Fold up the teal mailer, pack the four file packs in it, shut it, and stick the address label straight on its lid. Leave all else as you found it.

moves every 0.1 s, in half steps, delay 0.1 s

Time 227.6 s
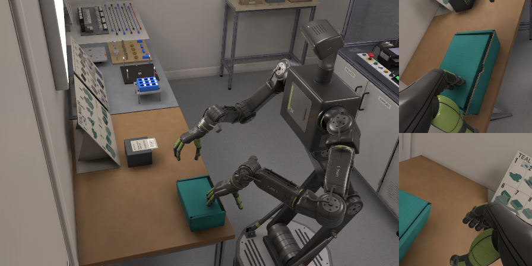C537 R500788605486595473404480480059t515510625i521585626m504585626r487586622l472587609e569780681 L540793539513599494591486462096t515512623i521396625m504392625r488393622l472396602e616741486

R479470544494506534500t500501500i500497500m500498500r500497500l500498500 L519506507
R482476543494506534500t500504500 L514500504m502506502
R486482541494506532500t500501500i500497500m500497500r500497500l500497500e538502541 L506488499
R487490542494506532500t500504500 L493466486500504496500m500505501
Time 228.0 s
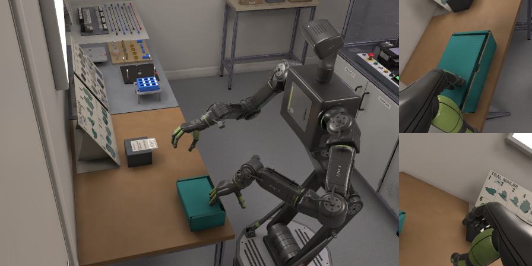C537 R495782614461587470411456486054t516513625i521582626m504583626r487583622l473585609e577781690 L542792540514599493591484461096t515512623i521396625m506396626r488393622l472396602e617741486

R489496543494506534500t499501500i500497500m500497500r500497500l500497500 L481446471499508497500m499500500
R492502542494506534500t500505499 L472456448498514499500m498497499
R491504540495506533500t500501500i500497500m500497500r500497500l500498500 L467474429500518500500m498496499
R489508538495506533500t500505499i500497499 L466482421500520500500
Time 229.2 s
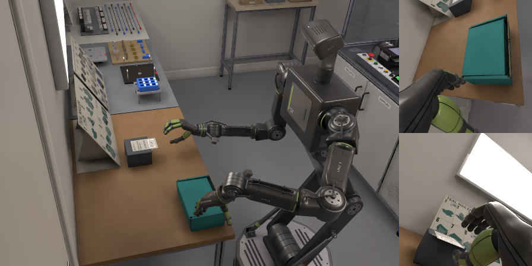C537 R479791640415542470455410500044t515517624i521576625m504576626r488577622l473579609e605793664 L528779510513599490577484439096t515512623i521396625m504394625r488393622l472396602e612733485

hold
hold
hold
R500498500
hold
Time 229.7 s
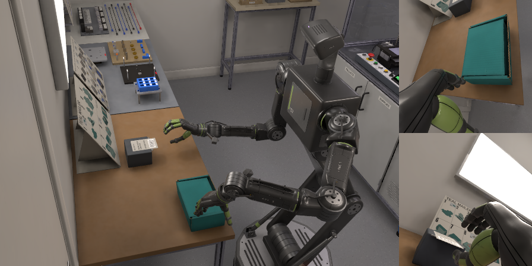C537 R479791640415542470455410501044t515517624i521576625m504576626r488577622l473579609e605793664 L528779510513599490577484439096t515512623i521396625m504394625r488393622l472396602e612733485

hold
hold
R469520492t500502500i500499500m500499500r500496500l500496500
R437538483t500508499i500496499m500497499r500494500l500494500
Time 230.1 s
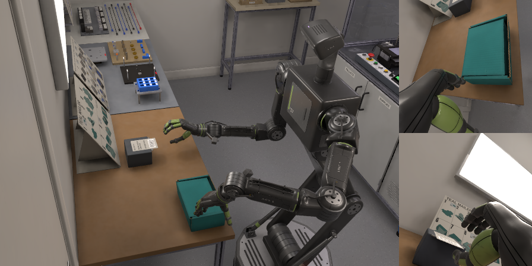C537 R477793639415542470455410500043t515517624i521576625m504576626r488576622l473578609e602793662 L528779510513599490577484439096t515512623i521396625m504394625r488393622l472396602e612733485

R434526481t500505500i500495500m500495500l500496500
R449508486t500504500m500495500r500495500l500496500
R465498492t500502501i500497501m500496501r500496500l500496500
R479496496t500503500i500496500m500496500
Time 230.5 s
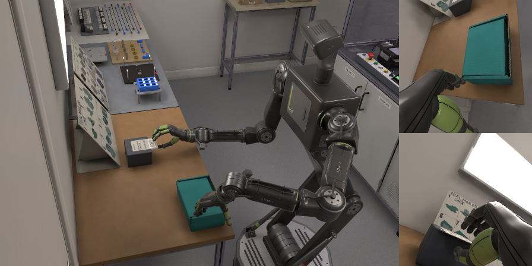C537 R464796635415542469455410501033t515523624i521571625m504571626r488569622l473572609e590791655 L528779510513599490577483439096t515512623i521396625m504394625r488393622l472396602e612733485

R491496499t500501500i500499500m500499500 L503496502
Rt500506499i500496499m500497499
Rt500502500i500499500m500499500
Rt500505499i500497499m500498499r500495500l500495500
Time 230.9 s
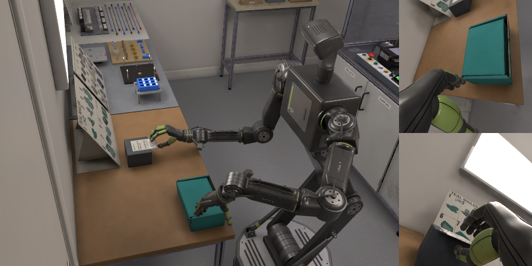C537 R463796635415542470455411501025t515527624i521567625m504568625r488568622l473570609e588790655 L528779510513599490577484439096t515512623i521396625m504394625r488393622l472396602e612733485

Rt500502500i500497500m500496500
Rt500503500i500496500m500495500r500495500l500495500
Rr500495500l500494500
Rt500502500i500497500m500495500r500495500l500494500
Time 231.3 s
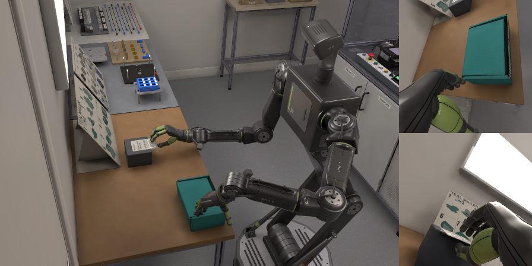C537 R463796634415542470455410501018t515530624i521564625m504563625r488562622l473564609e588790655 L528779510513599490577484439096t515512623i521396625m504394625r488393622l472396602e612733485

Rt500502500i500496500m500495500r500495500l500494500
Rt500503500m500495500r500495500l500494500
Ri500496500m500495500r500495500l500494500
Rt499503500i500496500m500495500r500494500l500495500
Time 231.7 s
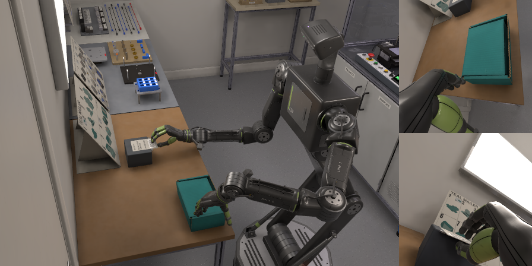C537 R463796635415542470455411501011t516533624i521560625m504557625r488556622l472556610e588790655 L528779510513599490577484439096t515512623i521396625m504394625r488393622l472396602e612733485

Rt499503500i500496500m500495500r500495500
Rt500503500i500496500m500495500r500499500
Rt500501500i500496500m500496500
R501498503t500499500i500496500m500499500
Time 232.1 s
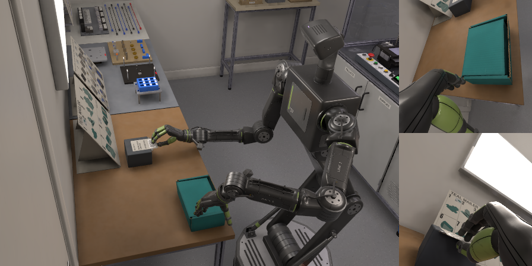C537 R463796635415542470456410501004t515534624i521555625m504553626r487554622l472553610e588790655 L528779510513599490577484439096t515512623i521396625m504394625r488393622l472396602e612733485

R503492502t500501500i500496500m500499499r500498499l500499500
R508484503t501509497i500497498m500497498l500497500
R516478505t502518495i499494497m500494498r500497499l500498500
R520470510t502522492i499492496m501493497l500497500
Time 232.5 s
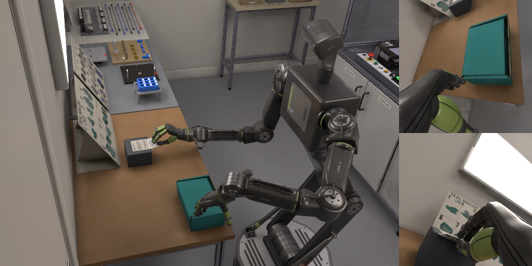C537 R464793635415542470455411500000t515538623i521550624m504552626r487552622l472551610e590791657 L528779510513599490577484439096t515512623i521396625m504394625r488393622l472396602e612733485

R526458512t502518493m501492496r501497499
R531446511t501510497i500493497m501494497
R531436511t500508497
R530434510
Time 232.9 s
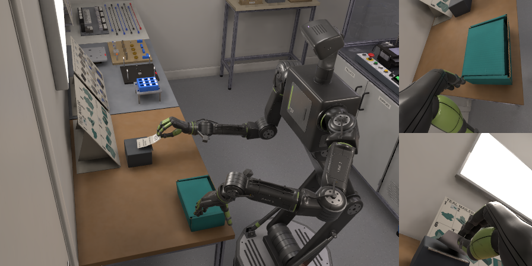C537 R470782637415542470455411501000t516540623i521551624m505550625r488550621l472549610e595792668 L528779510513599490577484439096t515512623i521396625m504394625r488393622l472396602e612733485

R520456506
hold
hold
hold
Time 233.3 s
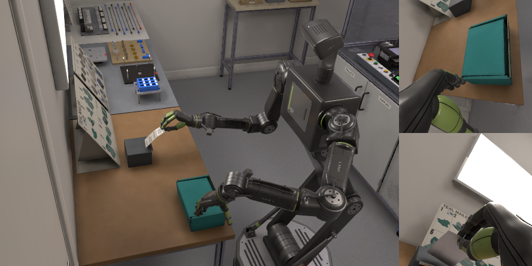C537 R473777637415543470455411501000t516540623i521551624m505550625r488550621l472549610e595791674 L528779510513599490577484439096t515512623i521396625m504394625r488393622l472396602e612733485

hold
hold
hold
hold
Re496498509
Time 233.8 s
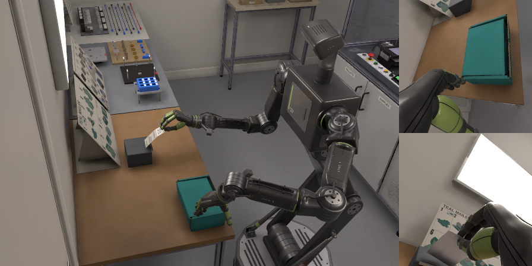C537 R473777637415542470455410501000t516540623i521551624m505550625r488550621l472549610e595791674 L528779510513599490577484439096t515512623i521396625m504394625r488393622l472396602e612733485

hold
Re496496514
hold
Re492494523
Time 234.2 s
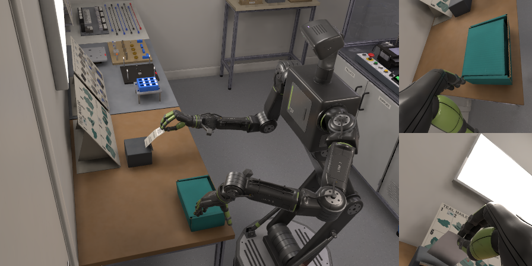C537 R473777637415542470456410500000t516540623i521551624m505550625r488550621l472549610e595791677 L528779510513599490577484439096t515512623i521396625m504394625r488393622l472396602e612733485

Re486488541
Re480482554
Re474476559
R502498501e470470561
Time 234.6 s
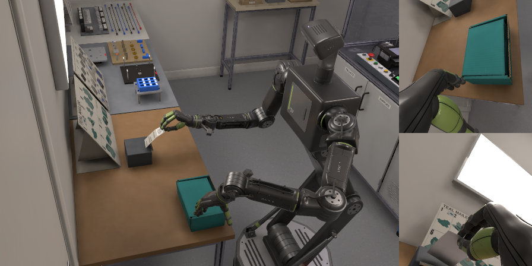C537 R473777637415542470455410501000t516540623i521551624m505550625r488550621l472549610e591787688 L528779510513599490577484439096t515512623i521396625m504394625r488393622l472396602e612733485

Re465464561
R502498501e463462557
Re462460552
Re461458546
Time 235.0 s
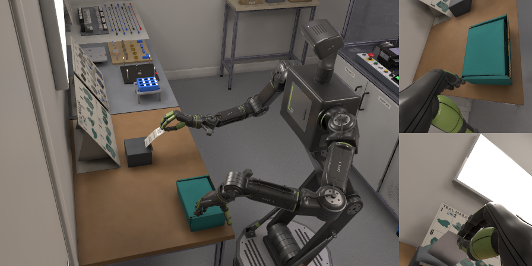C537 R473777637415542470456410501000t516540623i521551624m505550625r488550621l472549610e583779701 L528779510513599490577483439096t515512623i521396625m504394625r488393622l472396602e612733485

Re460454541
Re460454536
Re460456529
Rt499509497e460456524
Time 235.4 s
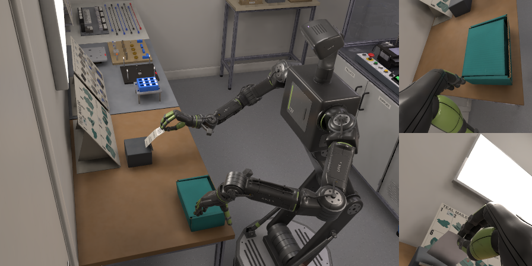C537 R473777637415542470456410501000t516540623i521551624m505550625r488550621l472549610e575769709 L528779510513599490577484439096t515512623i521396625m504394625r488393622l472396602e612733485

Re464456519
Re464456515
Re464456512
Re466460509
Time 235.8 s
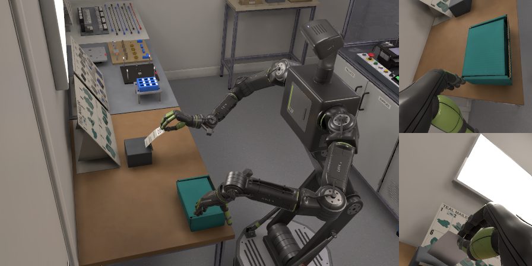C537 R473777637415542470456410501000t516539623i521551624m505550625r488550621l472549610e567759713 L528779510513599490577483439096t515512623i521396625m504394625r488393622l472396602e612733485

R515480488e475468505
R536452466e486482503
R548450448
R546470439
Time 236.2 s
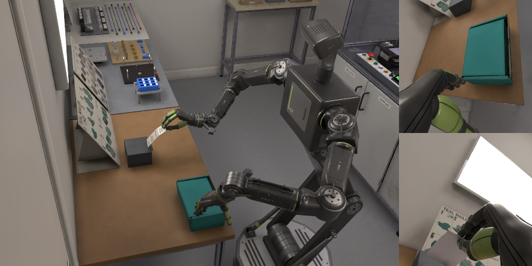C537 R478771632415542470455410501000t516539623i521551624m505550625r488550621l472549610e563755713 L528779510513599490577483439096t515512623i521396625m504394625r488393622l472396602e612733485

R541488433500502500500
R540500431
R539504428e490538446
R538502430e487534442
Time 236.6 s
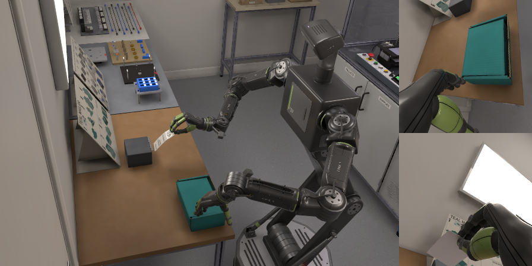C537 R487769617414543471455411501000t516539623i521551624m505550625r488550621l472549610e562763703 L528779510513599490577483439096t515512623i521396625m504394625r488393622l472396602e612733485

R536500433499502502500e490534441
R539500432e495536437
R541498433e498534437
R541498433500502500500e499530435
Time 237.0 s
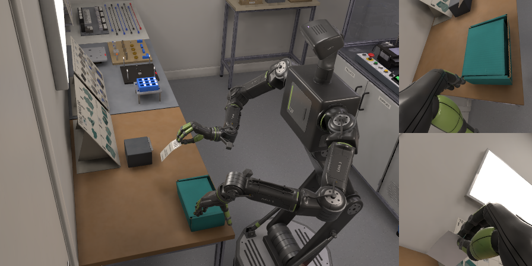C537 R495770602414542471456410502000t516539623i521551624m505550625r488550621l472549610e560771690 L528779510513599490577484439096t515512623i521396625m504394625r488393622l472396602e612733485

R541498433e501528432
R542498432e505526429
R543500430e507524426
R542498432500502500500e508520424
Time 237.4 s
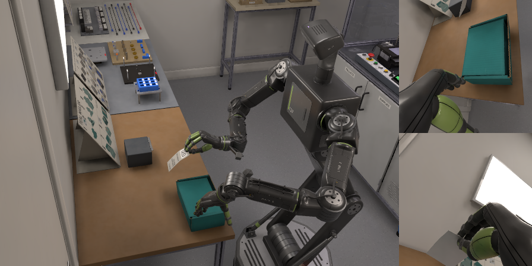C537 R504770586414542472456410502000t516539623i521551624m505550625r488550621l472549610e562777675 L528779510513599490577484439096t515512623i521396625m504394625r488393622l472396602e612733485

R541498433e511516424
R540502435e513514428
R536506437498502499500e515510429
R535506439
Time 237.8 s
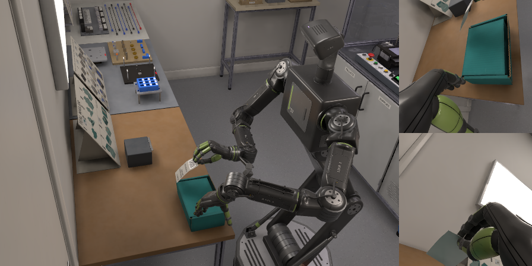C537 R512771571413542473456410503000t516539623i521551624m505550625r488550621l472549610e565780658 L528779510513599490577484439096t515512623i521396625m504394625r488393622l472396602e612733485

R529504445
R520506454
R515506462
R514506464
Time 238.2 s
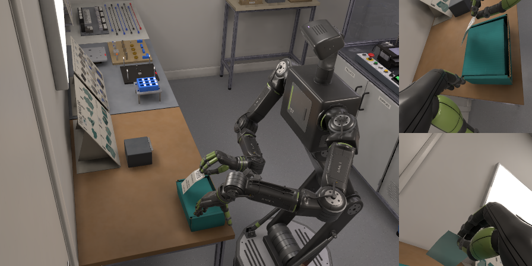C537 R518772559413542474455411503000t516539623i521551624m505550625r488550621l472549610e568781647 L528779510513599490577484439096t515512623i521396625m504394625r488393622l472396602e612733485

R510504473
R505500489
hold
hold
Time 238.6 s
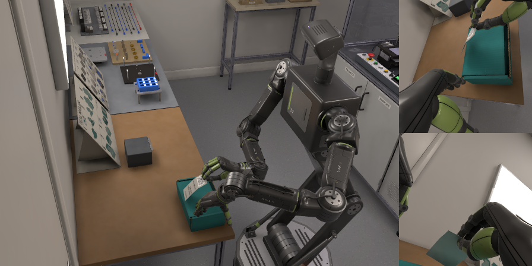C537 R519773554413542474455411503000t516539623i521551624m505550625r488550621l472549610e569780643 L528779510513599490577484439096t515512623i521396625m504394625r488393622l472396602e612733485

Rt499508497i499493497
hold
hold
R501498506
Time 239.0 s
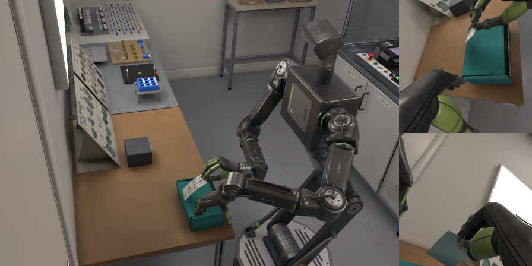C537 R519773554413542474455411503000t515539623i521550624m505549625r488550621l472549610e569780643 L528779510513599490577484439096t515512623i521396625m504394625r488393622l472396602e612733485

hold
hold
R502498501502500501500
R504502500508494503500
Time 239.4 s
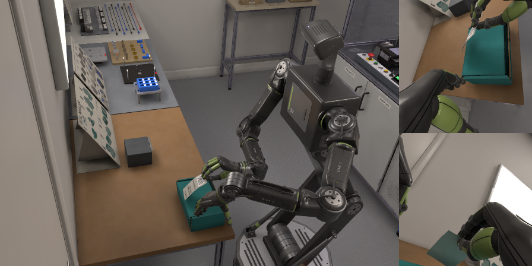C537 R519773554413542474455411503000t515539623i521550624m505549625r488550621l472549610e569780644 L528779510513599490577484439096t515512623i521396625m504394625r488393622l472396602e612733485

R508506503516488505500
R507510504520486506500e478494526
R505508503518486505500
R503504502511490502500
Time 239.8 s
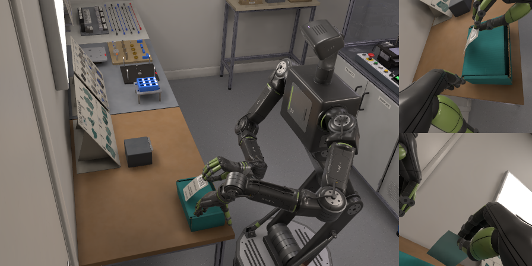C537 R520775554414543472459410489000t515539623i520550624m505549625r488550621l472549610e566780649 L528779510513599490577484439096t515512623i521396625m504394625r488393622l472396602e612733485

hold
hold
hold
hold
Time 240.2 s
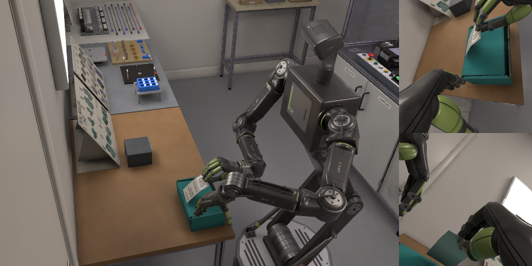C537 R520776554415543471460410485000t515539623i520550624m505549625r488550621l472549610e565779650 L528779510513599490577484439096t515512623i521396625m504394625r488393622l472396602e612733485

R501502503499494502500
R501508506499488502500
R503516507500490500500
R508520505
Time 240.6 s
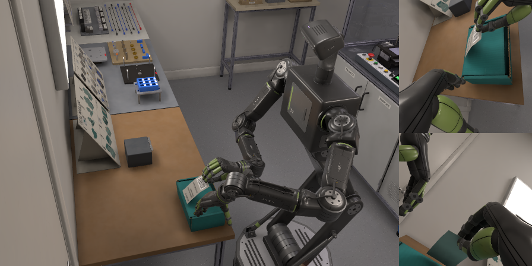C537 R520777554416542466461409483000t515539623i520550624m505549625r488550621l472549610e564779653 L528779510513599490577484439096t515512623i521396625m504394625r488393622l472396602e612733485

R513526506
R516528508
R515530510
R514530511
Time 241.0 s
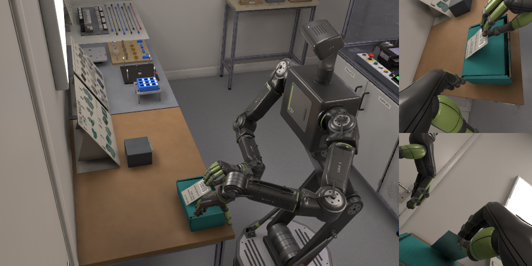C537 R523784555417543465461410482000t515539623i520550624m505549625r488550621l472549610e567781654 L528779510513599490577484439096t515512623i521396625m504394625r488393622l472396602e612733485

R512528508
R509526504
R509518501
R506512502e499498494
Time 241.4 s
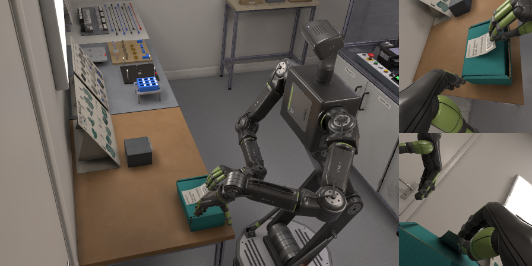C537 R525790556416543465461410482000t515539623i520550624m505549625r488550621l472549610e569783654 L528779510513599490577484439096t515512623i521396625m504394625r488393622l472396602e612733485

hold
hold
R503498502
hold
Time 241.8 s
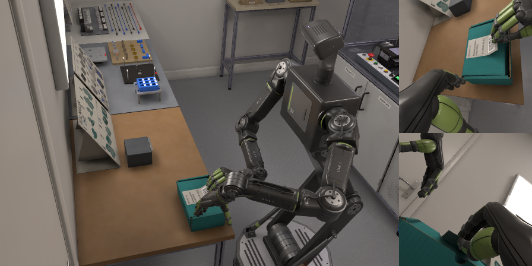C537 R526791556416543465461410482000t515539623i520550624m505549625r488550621l472549610e569782654 L528779510513599490577484439096t515512623i521396625m504394625r488393622l472396602e612733485

hold
hold
L482502531499510502500
L463508562497520505500
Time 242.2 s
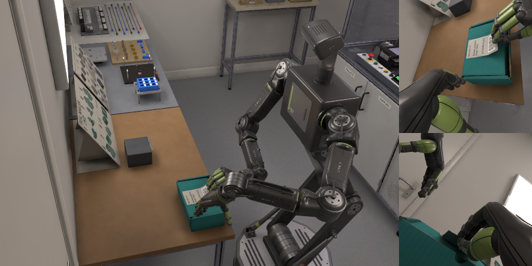C537 R526791556416543465461410482000t515539623i520550624m505549625r488550621l472549610e569782654 L528779511513599489577484438096t515512623i521396625m504394625r488393622l472396602e610733486

L452510571496524507500
L449508567497524508500
L450508563497522508500
L453512562497522508500
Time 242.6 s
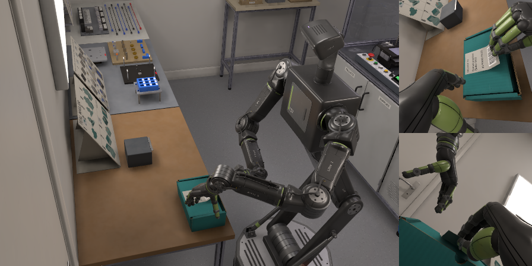C537 R526791556417543465461410482000t515539623i520550624m505549625r488550621l472549610e569782654 L516782525506599486565486426096t515512623i521396625m504394625r488393622l472396602e597737494

L463526554498518506500
L472540546498512503500
L488538526
L498526511e496506507
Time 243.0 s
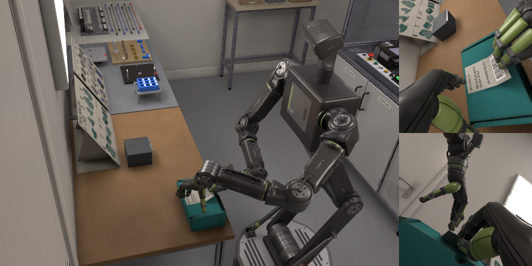C537 R526791556417543465461410482000t515539623i520550624m505549625r488550621l472549610e569782654 L508789536501599484557486419096t515512623i521396625m504394625r488393622l472396602e590740501

L502518501501500503500
L502514501
hold
Rt499507498i500495498m500496498 Li500498499
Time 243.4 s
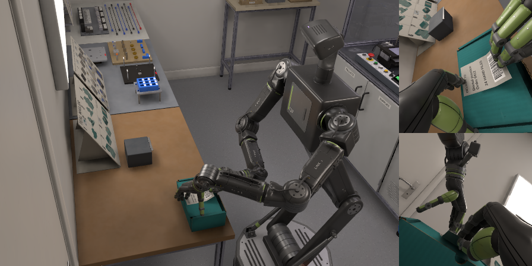C537 R526791556416543465461410482000t515539623i520550624m505549625r488550621l472549610e569782654 L508793536500599484557487419096t515512623i521396625m504394625r488393622l472396602e591741500

R499498502t500502499i500498499m500499499 L502504501
Rt500499500i500501500m500501500r500501500l500501500 Li500497499
Rt500498500i500503500m500503500r500503500l500503500
Rt500498500 Li500496499
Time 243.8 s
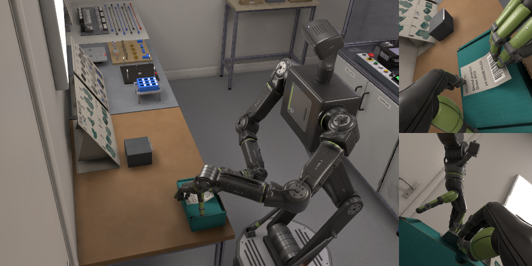C537 R526791556417543465461410482000t515538623i521551624m505550625r488550621l472550610e569782653 L508793536499599485557488419096t515512623i521396625m504394625r488393622l472396602e591741500

Li500497499
R501496503t500494500i500506500m500508500r500508500l500506500 Li500497499
R499490502t500491500i500508501m500511500r500509500l500513500
R499484502t500490500i500509501r500510501
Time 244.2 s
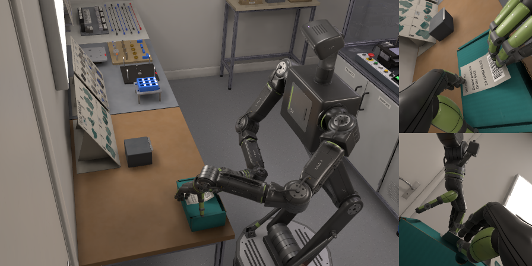C537 R526791556417543465461410482007t515534623i521555624m504556625r488556621l472555610e569782653 L508793536499599485557488419096t515512623i521394624m504394625r488393622l472396602e591741500

R505486503t500491501i500506502m500506501r499507501l500506500
R513494506t500493501i500504501l500504500
R524498511
R537498512i500502500m500502500r500502500l500504500 L502502504i499501500
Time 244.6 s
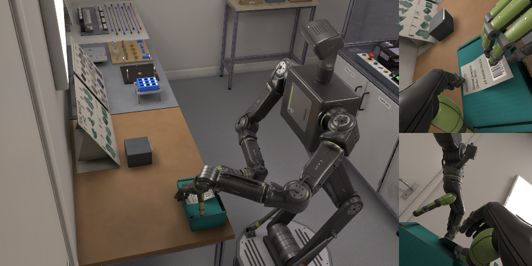C537 R527789556416543465461410482026t515523624i521563626m504564626r487564622l472565610e569783654 L508793536500599485557488418096t515512623i522392623m504394625r488393622l472396602e591741500

R555500514
R563508517501502498500t501500500 Li499502501
R545532515500508496500t501501500
R522558507499514494500t501502500e531512477 Li500501501
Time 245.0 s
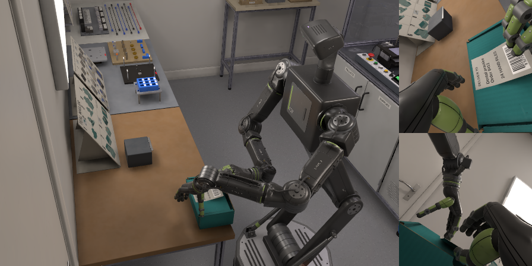C537 R538791559416543466460410483026t515524624i521565626m504566626r487566622l472568610e576786655 L508794536500599484557487419096t515512623i521393624m504394625r488393622l472396602e591741501

R500572500500514493500e523506467
R486572496503510492500t500483504
R485558497504506493500t501469509
Rt502458511
